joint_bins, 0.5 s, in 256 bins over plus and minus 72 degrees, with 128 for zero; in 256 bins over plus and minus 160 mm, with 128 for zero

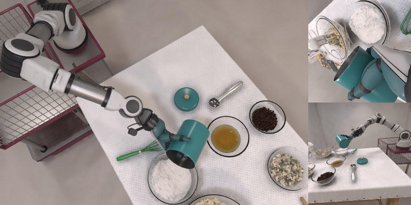R joints 124 53 63 96 47 -17 70, 412 -893 1063, 59 -79 14, -16 -29 -95, 96, tips 15 -6 124, 21 110 120, 4 108 125, -13 109 121. Camera 275 -1033 1975, 13 35 -93, 85 -52 -7

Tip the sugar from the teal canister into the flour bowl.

129 127 120 121 148 152 136 224 128 128 128 128 128 128 128 128 128 128 128 128
